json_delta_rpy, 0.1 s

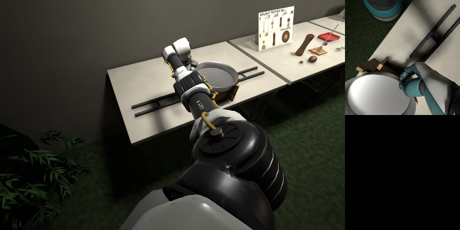R 337 -750 155, -40 -72 -56, 28 49 -83, 0, tips 15 48 122, 22 60 124, 6 62 124, -11 43 56, -22 41 51. Base. Head -55 50. Camera 36 -71 704, 37 -52 -77, -82 -57 0

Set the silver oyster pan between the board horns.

{}
